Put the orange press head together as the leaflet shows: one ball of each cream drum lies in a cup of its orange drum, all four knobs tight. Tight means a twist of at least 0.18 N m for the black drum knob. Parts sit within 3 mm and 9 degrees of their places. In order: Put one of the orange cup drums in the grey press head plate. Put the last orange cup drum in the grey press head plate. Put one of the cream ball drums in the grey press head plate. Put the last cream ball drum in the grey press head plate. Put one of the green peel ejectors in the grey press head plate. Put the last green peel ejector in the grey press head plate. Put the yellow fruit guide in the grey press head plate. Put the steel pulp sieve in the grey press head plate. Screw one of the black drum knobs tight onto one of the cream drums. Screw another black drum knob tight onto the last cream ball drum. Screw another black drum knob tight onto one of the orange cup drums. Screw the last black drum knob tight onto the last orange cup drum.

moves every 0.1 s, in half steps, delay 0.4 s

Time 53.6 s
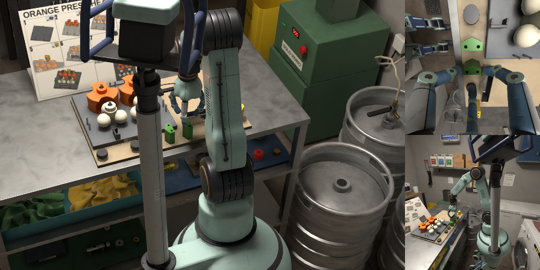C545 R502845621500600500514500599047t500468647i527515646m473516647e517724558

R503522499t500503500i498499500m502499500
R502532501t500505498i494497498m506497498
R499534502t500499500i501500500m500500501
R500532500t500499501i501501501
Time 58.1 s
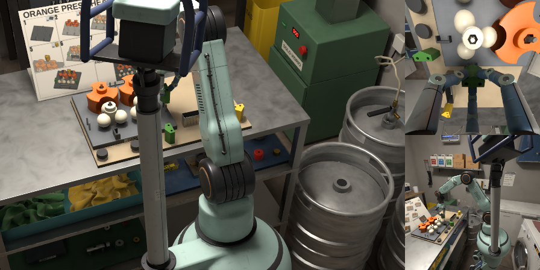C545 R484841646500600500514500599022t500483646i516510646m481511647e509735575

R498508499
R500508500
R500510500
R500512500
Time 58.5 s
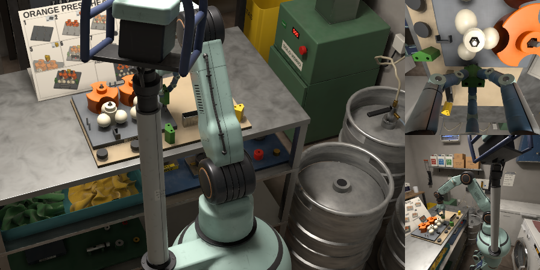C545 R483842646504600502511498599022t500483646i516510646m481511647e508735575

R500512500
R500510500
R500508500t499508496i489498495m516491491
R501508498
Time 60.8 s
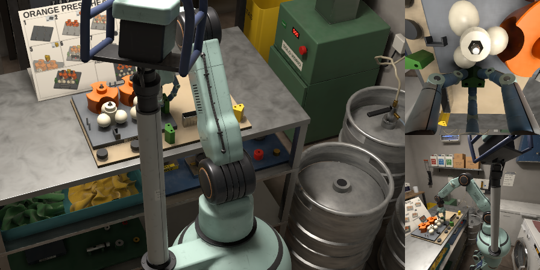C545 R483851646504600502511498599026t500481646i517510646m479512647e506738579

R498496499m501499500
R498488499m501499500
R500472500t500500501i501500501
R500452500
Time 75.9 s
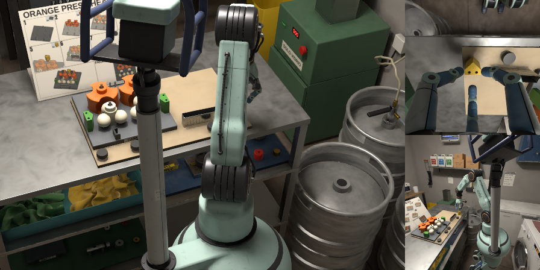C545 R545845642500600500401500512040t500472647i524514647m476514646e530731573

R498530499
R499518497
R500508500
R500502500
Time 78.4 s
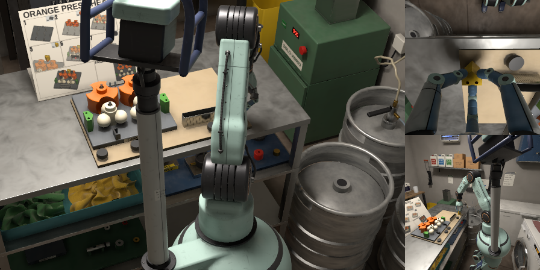C545 R545853641500600500401500514024t500481646i515509647m481511646e530734577

R433428519t500508497i490495495m512493495
R424434520t500509496i488494494m513493494
R418446520t500510495i487494493m514492493
R417464522
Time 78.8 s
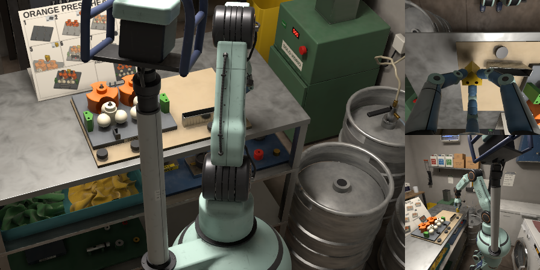C545 R538840643500600500401500514024t500481646i515509646m481511646e528730572

R420484521
R422496521
R419500523
R419502523
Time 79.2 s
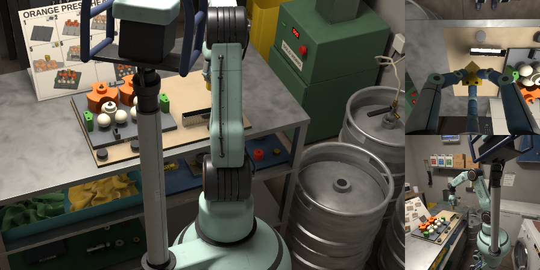C545 R521826647501600500401501514023t500481646i515509646m481511646e523728568

R424504522
R422502521
R422502519
R420502521
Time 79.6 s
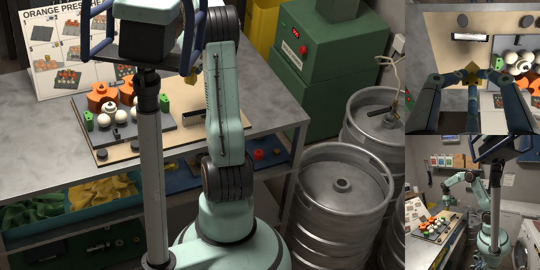C545 R504825652501600500401501514023t500481646i515509646m481511646e517731572

R419500523
R419500523
R419500523
R419498523
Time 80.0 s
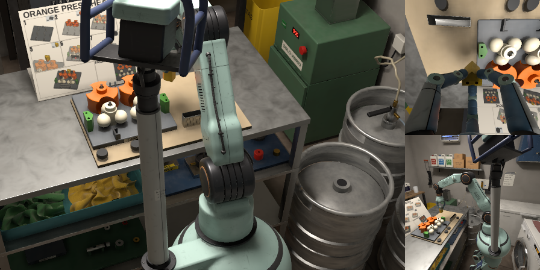C545 R486826657501600500401501514023t500481646i515509646m481511646e511735577

R419498523
R418500520
R419502518
R427508519
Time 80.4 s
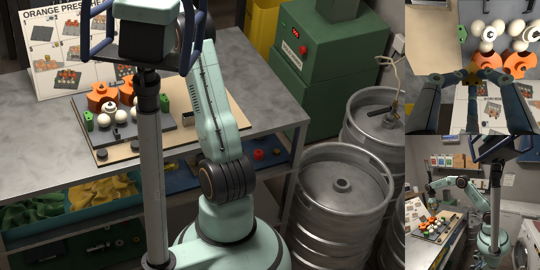C545 R468826662501600500401501514023t500481646i515509646m481511646e503743584

R436518517
R451532514t499509496i488495494
R470546507
R486550504
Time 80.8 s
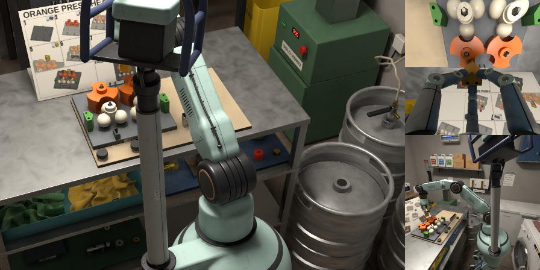C545 R450826666501600500401501514023t500481646i515509646m481511646e493753590

R497546501
R502534501
R502522501
hold
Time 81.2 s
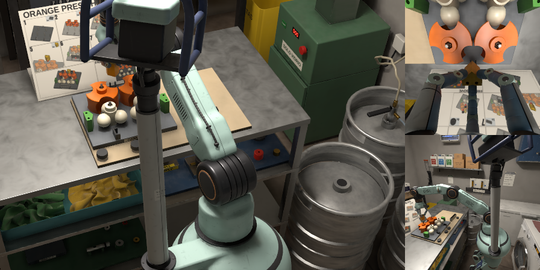C545 R441834669501600500401501514023t500481646i515509646m481511646e486764595

R500502500t499509496m515491492
hold
hold
hold
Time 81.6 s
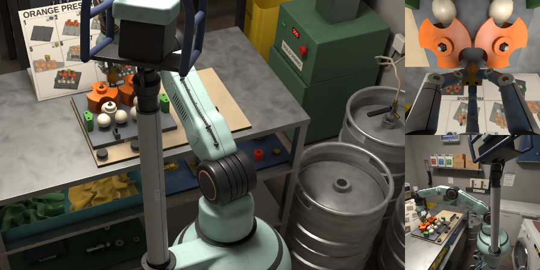C545 R441840669500600500401500514023t500481646i515509646m481511646e486766595

R500502500502498501500
R499504497506498502500
R497504495506500502500
R499504497
R500508500
R499510502
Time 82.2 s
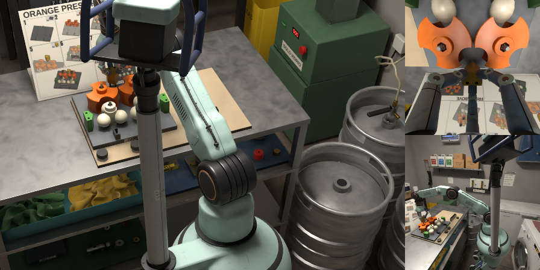C545 R441841669500600501401500513023t500481646i515509646m481511646e486765595

R500512500
R501512498t499509497i488496495
R500510500
R500508500
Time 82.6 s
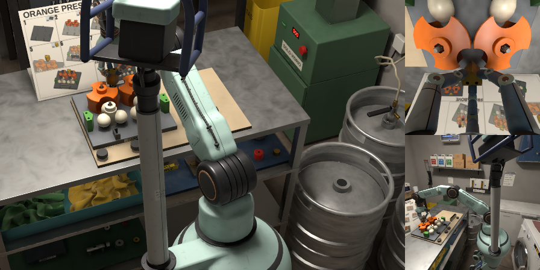C545 R441842669499600503401499513023t500481646i515509646m481511646e486763594

R500510500
R500510500
R500510500
R500510500
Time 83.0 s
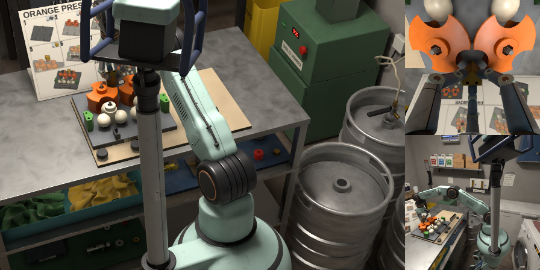C545 R441845669499600503401499513023t500481646i515509646m481511646e486764594

R500510500
R498508499
R498506499
hold
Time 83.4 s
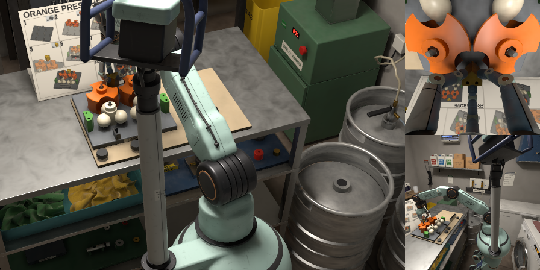C545 R441847668499600503401499513023t500481646i515509646m481511646e486765595

hold
hold
Rt499505498i494498498m508496496
Rt500501500i499500500m501500500
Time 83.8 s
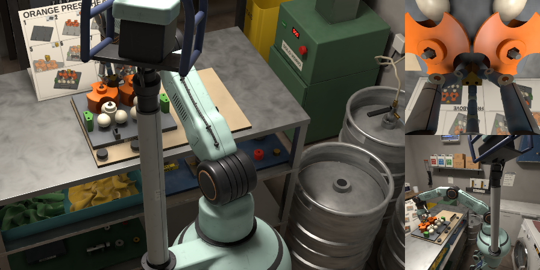C545 R441848668499600503401499513023t500481646i515509646m481511646e486765595

Rt500498500i502501500m498501500
Rt500496500i504502500m497502500
Rt500493500i507504500m496502500
Rt500494500i508505500m496502500
Rt500497500i509505500m499500500
Ri509505501m501499500
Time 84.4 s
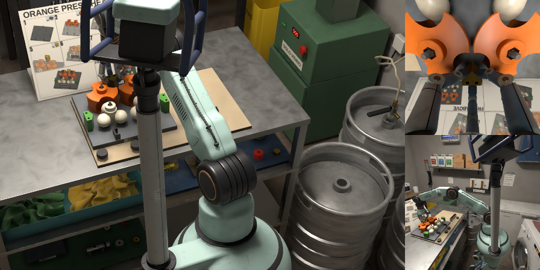C545 R441848668499600503401499513026t500480647i516510647m479512647e486765595

Ri508504502
Ri508504502
Ri508504502
hold
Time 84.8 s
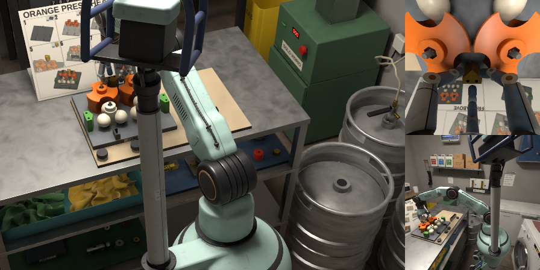C545 R441848669499600503401499513036t500473647i519511645m475514647e486765595

R499504497i508504503
R499498497
R499488497i509504503
R503468497
R510444495502504501500
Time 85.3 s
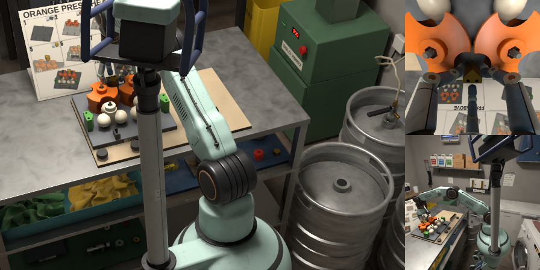C545 R441848669499600503401499513036t500473647i522513645m477513647e486765595

R529444488500512500500i497499500
R555460478498524499500i494497499
R579478470498534499500
R594492463497540501500i496498499
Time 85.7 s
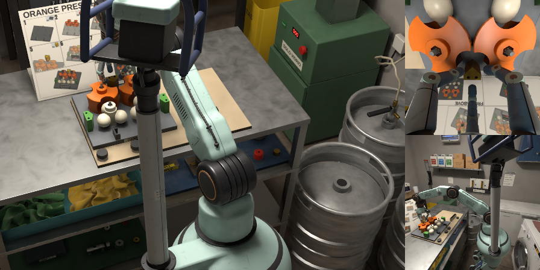C545 R441843668499600503401499514042t500473647i529516648m477513647e486763594

R599498458497544501500
R599498458498544499500
R599500458498542499500
R603504459498544499500
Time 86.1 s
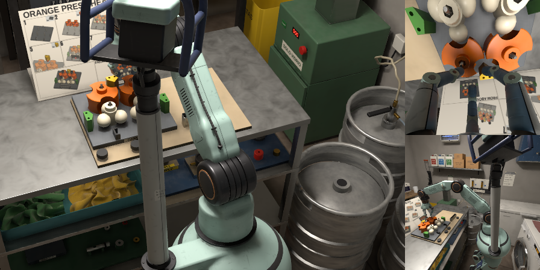C545 R455836663499600503406498533038t500473647i525514647m477513647e494751588

R601504461496544499500
R601504459496544499500
R597510457498542499500
R597522457498544499500
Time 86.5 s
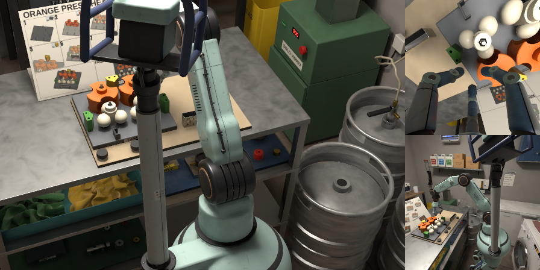C545 R477836653499600502422498563037t500473647i523513647m477513647e505738579

R585530464496538499500
R570534472497532497500
R548536480499522497500
R522534490
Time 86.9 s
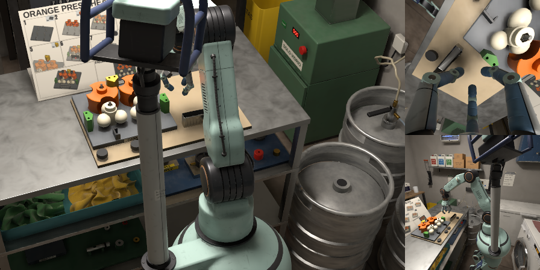C545 R499838644499600502447498585037t500473647i523513647m477513647e515731571

R507526498500502500500
R502514501
R502506501
hold
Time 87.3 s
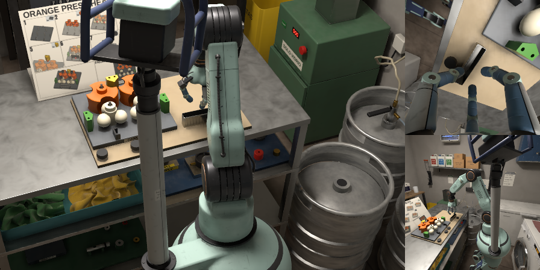C545 R513846638499600500466500594037t500473647i523513647m477513647e519729569

hold
hold
R500504500t500495500i504503500m495503500
R499510502
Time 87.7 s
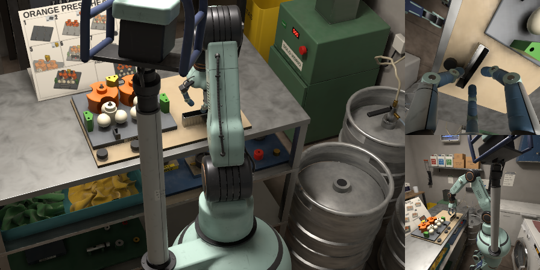C545 R513848638499600500466500594037t500473647i523513647m477513647e519730571

R501522503
R503530503500502500500t500498500
R501534503
R499532502
R498522499
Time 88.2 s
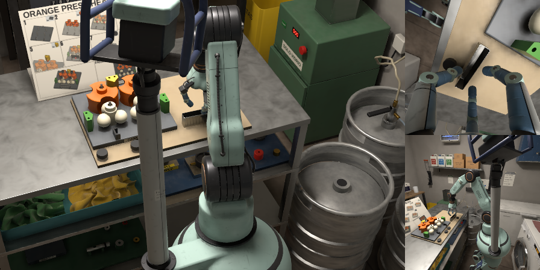C545 R513850639499600500466500594046t500469647i526515647m473515647e519731572

R500510500
R500504500
hold
hold
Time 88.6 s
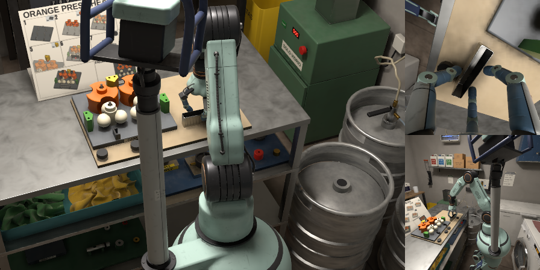C545 R514857639500600500467500594048t500468647i527516647m472516647e519734576

Rt500512500i490494500m510494500
Rt500507498i492495497m508496497
Rt500504500i496497500m504498500
Rt500499500i500499500m504498500
Rt500511496i490494496m510494496
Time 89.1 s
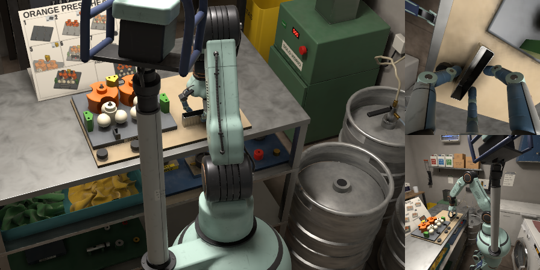C545 R513858639499600500467500594047t500468647i527516647m472516647e519734577

Rt500520492i477487488m522487488
R500498500t500526487i472483481m527484481
R500492500i480484485m519484486
R500478500t500525488i486485488m513486489
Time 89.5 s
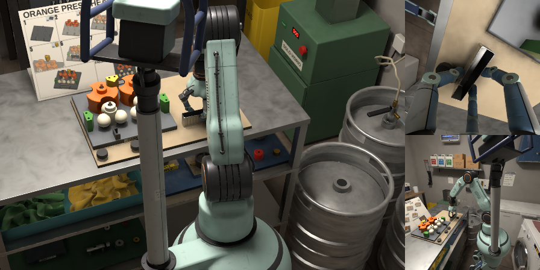C545 R513858639499600500467500594034t500474647i521512647m480512647e519734577

R501460498t500523489i488486491m511487492
R497442497t500522490i489487492m510487493
R489426496i490487492m509488493
R475422492498498499500t500520491i492488492m508489493
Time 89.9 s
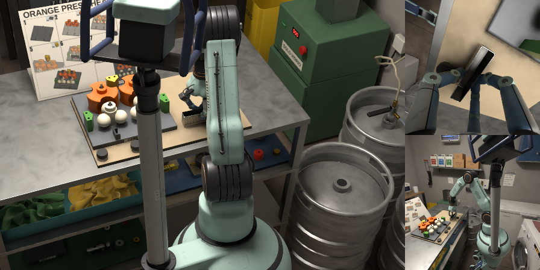C545 R513856639499600500467500594016t500476646i506510641m494510640e519734577

R456422486t500518493i493489494m506490495
R439426481498498499500t500517493i495490495m505490496
R430434476496498499500m503491496
R423448471496498499500t500516494i497491497m502492497
